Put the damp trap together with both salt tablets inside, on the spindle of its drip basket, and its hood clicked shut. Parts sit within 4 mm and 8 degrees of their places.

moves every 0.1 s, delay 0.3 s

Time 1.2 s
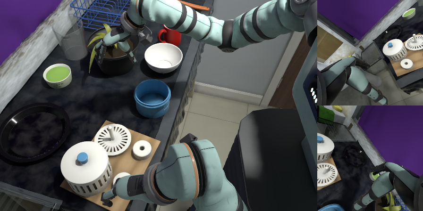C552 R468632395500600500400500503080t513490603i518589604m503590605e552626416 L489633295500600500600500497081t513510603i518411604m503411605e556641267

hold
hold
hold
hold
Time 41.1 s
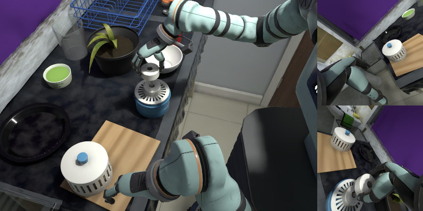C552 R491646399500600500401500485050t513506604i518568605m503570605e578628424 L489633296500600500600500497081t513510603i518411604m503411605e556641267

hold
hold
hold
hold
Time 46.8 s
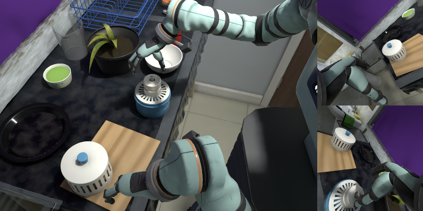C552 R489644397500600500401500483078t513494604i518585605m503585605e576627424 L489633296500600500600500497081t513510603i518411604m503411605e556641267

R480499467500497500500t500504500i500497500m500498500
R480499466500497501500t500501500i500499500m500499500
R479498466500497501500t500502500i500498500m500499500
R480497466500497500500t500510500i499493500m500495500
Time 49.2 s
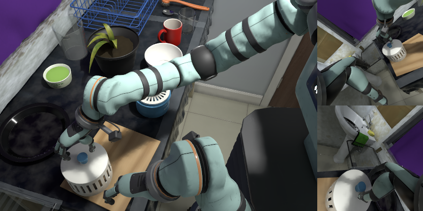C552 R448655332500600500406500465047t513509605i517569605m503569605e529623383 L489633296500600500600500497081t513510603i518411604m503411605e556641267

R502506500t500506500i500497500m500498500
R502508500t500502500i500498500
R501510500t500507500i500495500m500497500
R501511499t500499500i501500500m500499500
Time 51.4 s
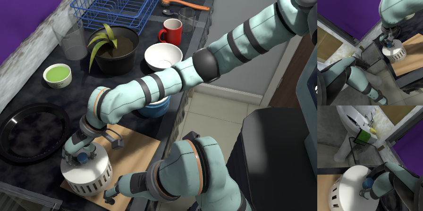C552 R448664332500600500406500465028t513516605i518559606m503556605e530625382 L489633296500600500600500497081t513510603i518411604m503411605e556641267

Rt500506500i500501500m500501500
Rt500507500
Rt500508500
Rt500509499
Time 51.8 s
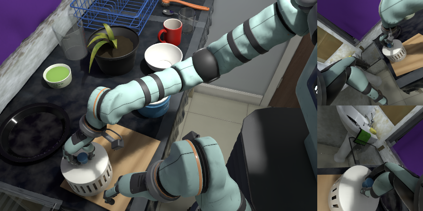C552 R448664332500600500406500465020t513521605i518553606m504553606e530625382 L489633296500600500600500497081t513510603i518411604m503411605e556641267

Rt500510499
Rt500509498i500496499m500497499
Rt501517494i499490497m501493497
Rt503525490i499484495m501490496
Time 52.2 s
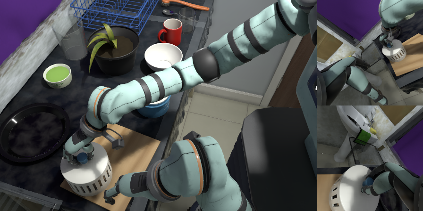C552 R448664332500600500406500465018t513524606i518555606m503555606e530625382 L489633296500600500600500497081t513510603i518411604m503411605e556641267

Rt503528488i499483494m501489496
Rt503527489
Rt503526489
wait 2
R501495501
R501489501
R500483501t502523491i499486495m500491496
R501479501t502519493i499489496m500492496
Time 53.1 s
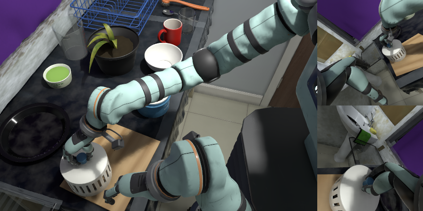C552 R448664332500600500406500465014t513527605i518553605m504554606e530625382 L489633296500600500600500497081t513510603i518411604m503411605e556641267

R501480501t502520493i499488496
R501485500t502522491i499486495m501491496
R501491500t502524490i500484494m501490496
Rt502526489
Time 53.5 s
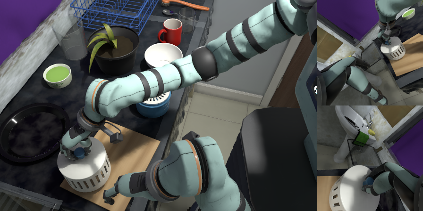C552 R448658332500600500406500465014t513527605i518554605m503554605e530624383 L489633296500600500600500497081t513510603i518411604m503411605e556641267

Ri499484494
hold
hold
R502495500
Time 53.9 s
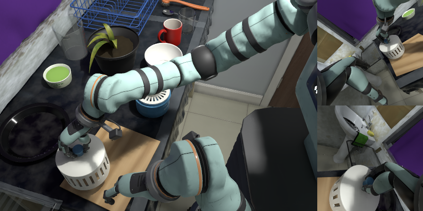C552 R448654333500600500406500465013t513528605i519553605m503554605e529623383 L489633296500600500600500497081t513510603i518411604m503411605e556641267

R502491500
R502488501
R503485501
R504483502
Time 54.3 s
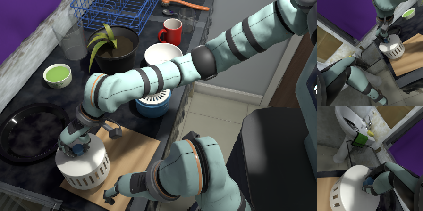C552 R448653333500600500406500465014t513528605i518553605m503554605e529623383 L489633296500600500600500497081t513510603i518411604m503411605e556641267

R504483504
R504481506
R505478507
R507477509
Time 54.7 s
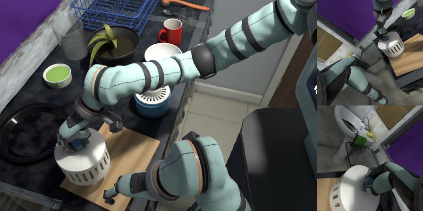C552 R449647333500600500406500465014t513528605i518553605m503554605e528623384 L489633296500600500600500497081t513510603i518411604m503411605e556641267

R508478511
R510478515
R512479517499500499500
R513481520
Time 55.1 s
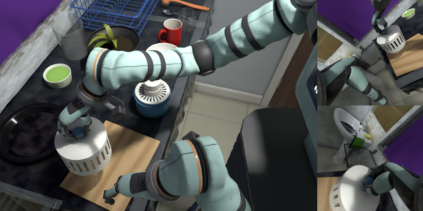C552 R451639337499600500406500465014t513528605i518553605m503554605e528622386 L489633296500600500600500497081t513510603i518411604m503411605e556641267

R515484522
R517486523
R518488524
R519489526
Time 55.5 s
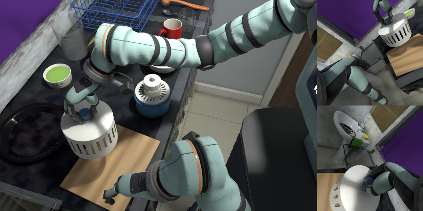C552 R456630345500600499406500465014t513528605i518553605m503554605e529622391 L489633296500600500600500497081t513510603i518411604m503411605e556641267

R520489527
R520491527
R521492527
R521493527
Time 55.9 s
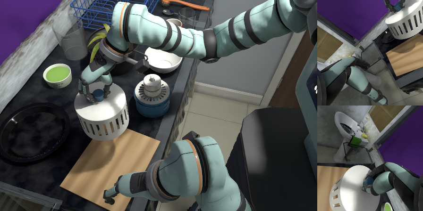C552 R463625357500600499406499465014t513528605i518553605m503555605e534623400 L489633296500600500600500497081t513510603i518411604m503411605e556641267

R520494527t503525490m501489496e518501519
R520495528e520501518
R521496527e521500519
R522496526e522499519
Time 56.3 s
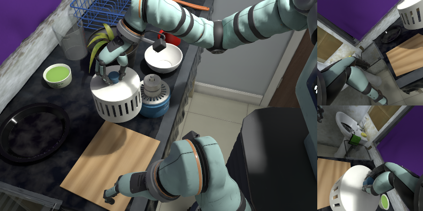C552 R472622369500600499406499465014t513528605i518553605m503554605e541623410 L489633296500600500600500497081t513510603i518411604m503411605e556641267

R521496526
R520498527499500499500
R519501527
R518502526e524503509
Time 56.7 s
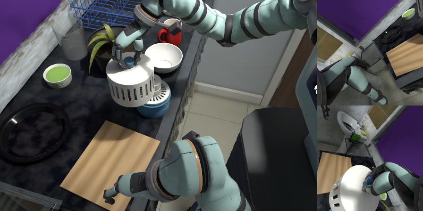C552 R479621380500600499406499465014t513527605i518553605m503554606e550623418 L489633296500600500600500497081t513510603i518411604m503411605e556641267

R517503525t502522492i499486495m500490496e523504506
R515505523t503524490i499485494e522504504
R513508521t503525490i499484494m501489496e521505500
R510515513e518510493
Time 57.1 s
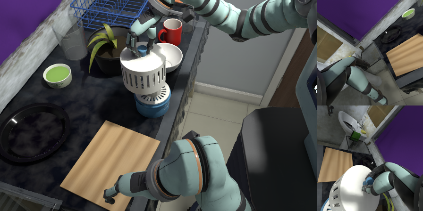C552 R488622394500600498406499465014t513527605i518553605m503554606e561623424 L489633296500600500600500497081t513510603i518411604m503411605e556641267

R506521506e514514487
R502522502e510515485
R500520500e507513486
R500518499e506511487
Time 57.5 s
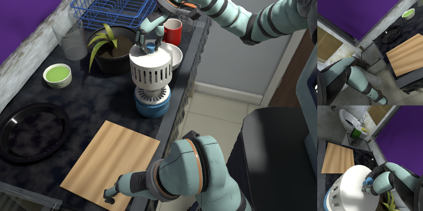C552 R493628402501600498406500465014t513527605i518553605m504554606e570626424 L489633296500600500600500497081t513510603i518411604m503411605e556641267

R501516499e506510488
R502514499
R502512498
R502509498
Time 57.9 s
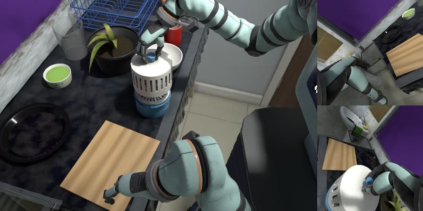C552 R492637402501600498406500465014t513527605i518553605m504554606e574632418 L489633296500600500600500497081t513510603i518411604m503411605e556641267

R501507498t502518494i499488496m500491496
R501504499
hold
Rt501518494
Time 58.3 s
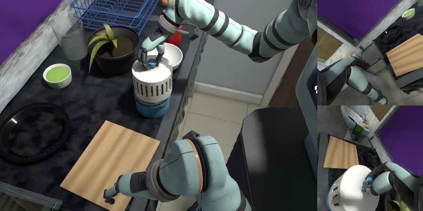C552 R493642402501600498406500465014t513527605i518553605m504554606e576635414 L489633296500600500600500497081t513510603i518411604m503411605e556641267

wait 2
R500498499
R499499499
R499501499
R500502499
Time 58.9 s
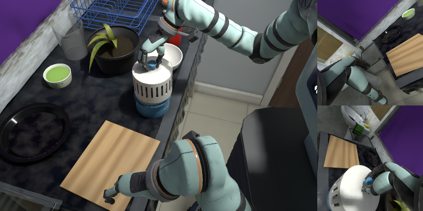C552 R493644402501600498406500465014t513527605i518553605m503554605e577635413 L489633296500600500600500497081t513510603i518411604m503411605e556641267

R501502499
R501502499
R501503499
R501502499
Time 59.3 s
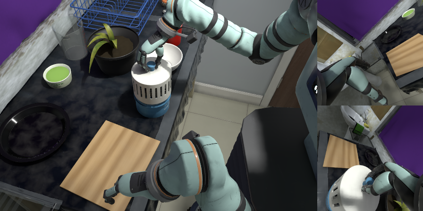C552 R492645402501600498406500465014t513527605i518553605m503554605e577636413 L489633296500600500600500497081t513510603i518411604m503411605e556641267

R501501498
R501500498
hold
hold
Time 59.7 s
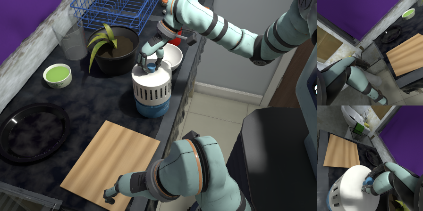C552 R492647402501600498406500465014t513527605i518553605m503554605e577636412 L489633296500600500600500497081t513510603i518411604m503411605e556641267

R501500499
R501502499
R501502498
R501501498
R501501499e500502495
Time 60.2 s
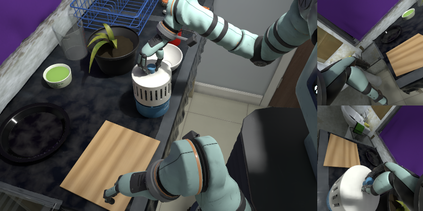C552 R492648402501600498406500465014t513527605i518553605m503554605e578637411 L489633296500600500600500497081t513510603i518411604m503411605e556641267

R501502500
R501503500t501521492i499487495
R501504500t502523491i499486494m501490495
Rt502525490i499484494m501489495
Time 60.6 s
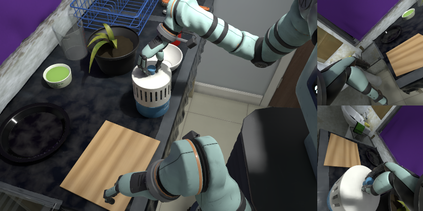C552 R492649402501600498406500465014t513527605i518553605m503554605e578637410 L489633296500600500600500497081t513510603i518411604m503411605e556641267

hold
hold
R501505499
R501506499
R501507500t502527489i498486495m500491497
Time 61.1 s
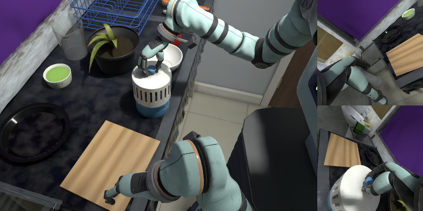C552 R492649402501600498406500465013t513527605i519553605m504554605e578637410 L489633296500600500600500497081t513510603i518411604m503411605e556641267

R500508500
hold
hold
R500508500
hold
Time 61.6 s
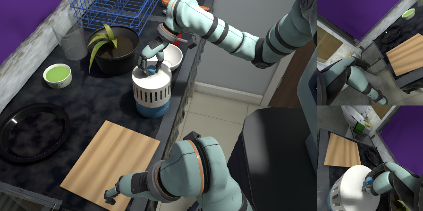C552 R493649402501600498406500465013t513528605i519553605m503554605e578637410 L490633296500600500600500497081t513510603i518411604m503411605e556641267

hold
R500506500
R500503500
R500501500
R500499500
R500497499
R500495498
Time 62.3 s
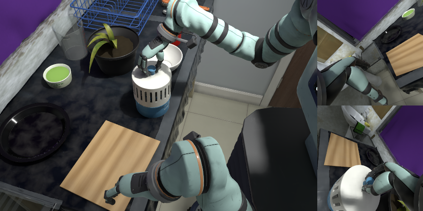C552 R493649402501600498406500465013t513528605i519553605m503555605e578637410 L489633296500600500600500497081t513510603i518411604m503411605e556641267

R501493498t502523491i498487495m501491497
R501493499t502524489i498486494m501490496
Rt503525489i498485494
hold
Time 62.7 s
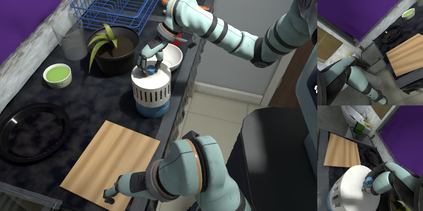C552 R492648402501600498406500465013t513528605i519553605m503555606e578637410 L489633296500600500600500497081t513510603i518411604m503411605e556641267

hold
hold
hold
hold
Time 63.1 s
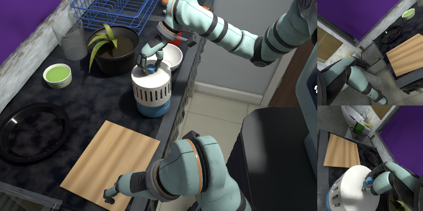C552 R492648402501600498406500465013t513528605i519554605m503555606e578637411 L489633296500600500600500497081t513510603i518411604m503411605e556641267

hold
hold
hold
hold
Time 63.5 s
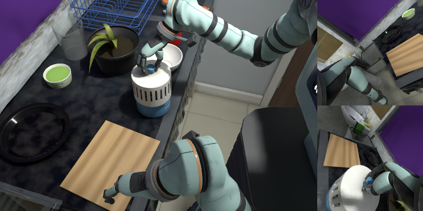C552 R492648402501600498406500465013t513528605i519554605m503555606e578637411 L489633296500600500600500497081t513510603i518411604m503411605e556641267

hold
hold
hold
R501498499
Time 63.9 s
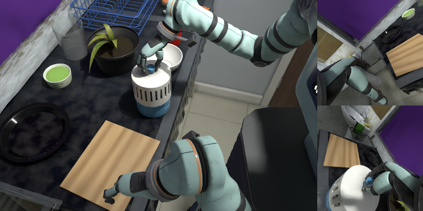C552 R492648402501600498406500465013t513528605i519554605m503555606e578637411 L489633296500600500600500497081t513510603i518411604m503411605e556641267

R502499498
R502500498
R501500499
hold
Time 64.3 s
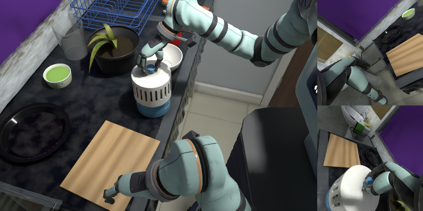C552 R492648402501600498406500465013t513528605i519554605m503555606e578637411 L489633296500600500600500497081t513510603i518411604m503411605e556641267

R500500499t501519493i499489497m500492497
hold
hold
Rt501522491i498487495m501491496
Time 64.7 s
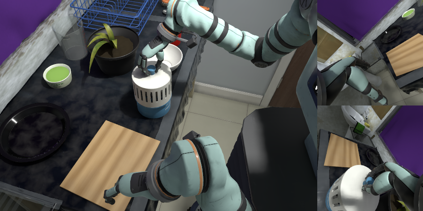C552 R493648401501600498406500465013t513528605i519554605m503555606e578637411 L489633296500600500600500497081t513510603i518411604m503411605e556641267

Rt501524490i498485495m501490496
Rt501519493i499488496m501492497
Rt500507498i500496499m500497499
Rt500499500i500501500m500501500
Rt500499500i500502500m500502500
Rt500499500i500502500m500502500
Rt500498500i500503500m500503500
Rt499494500i500505500m500505500
Rt498487499i500510500m500510500
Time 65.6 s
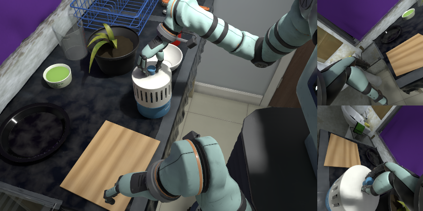C552 R492648401501600498406500465017t514526605i519555606m503556606e578637411 L489633296500600500600500497081t513510603i518411604m503411605e556641267

Rt497481498i499514500m500514500
Ri499512500m501513500
Rt500492500i499506500m501511500
Rt500499500m501503499
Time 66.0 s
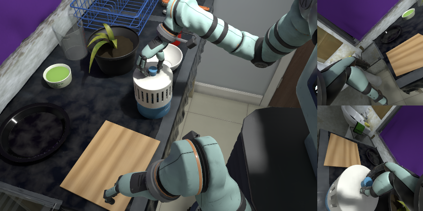C552 R492649401501600498406500465029t514519605i519561606m503561606e578637410 L489633296500600500600500497081t513510603i518411604m503411605e556641267

Rm500498500
Rm500497500
hold
hold
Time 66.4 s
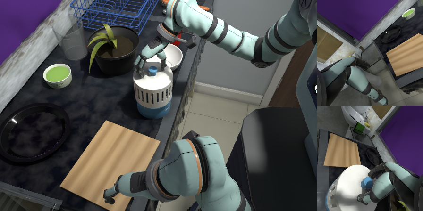C552 R492649402501600498406500465055t512506604i518572606m504575605e578637410 L489633296500600500600500497081t513510603i518411604m503411605e556641267

R501493499t500497501i500503500m500502500
R502487499t500492501i500508500m500508500e496498504
R502481501t500487500i500513500m500513500e495496507
R502476503t501486498i500511499m500515499
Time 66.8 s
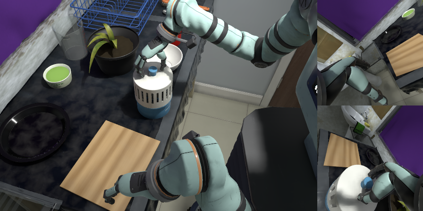C552 R492649402501600498406500465052t512507604i518572606m504572605e578637410 L489633296500600500600500497081t513510603i518411604m503411605e556641267

R503472504i500509498
R504471505m500505500
R504472508
R504473511t500499500e495486518
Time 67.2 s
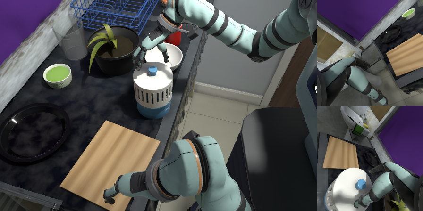C552 R493640403501600498406500465080t513493604i518585606m503586605e576635414 L489633296500600500600500497081t513510603i518411604m503411605e556641267

R504476513
R505479512
R505484511
R504489509
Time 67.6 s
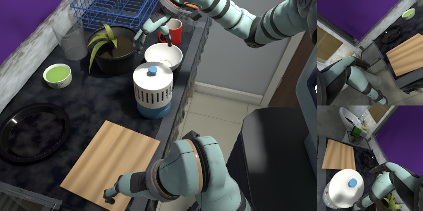C552 R494629407501600498406500465080t513490603i518586605m503589605e574628423 L489633296500600500600500497081t513510603i518411604m503411605e556641267

R503494504
hold
hold
hold
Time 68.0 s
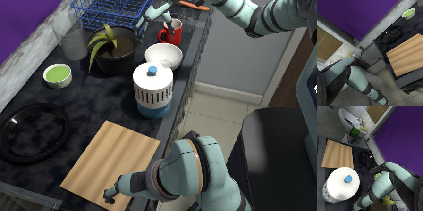C552 R496623412501600498406500465080t513489603i518587605m503589605e574623429 L489633296500600500600500497081t513510603i518411604m503411605e556641267

hold
hold
hold
hold
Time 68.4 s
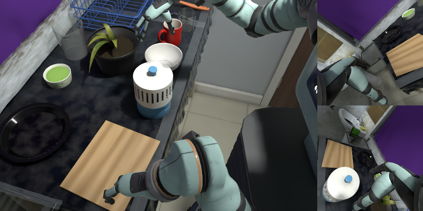C552 R496623412501600498406500465080t513489603i518587605m503589605e574623429 L489633296500600500600500497081t513510603i518411604m503411605e556641267

hold
hold
hold
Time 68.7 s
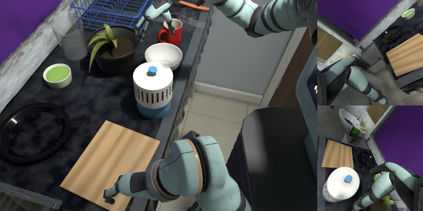C552 R496623412501600498406500465080t513489603i518587605m503589605e574623429 L489633296500600500600500497081t513510603i518411604m503411605e556641267

hold
hold
hold
hold
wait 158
done
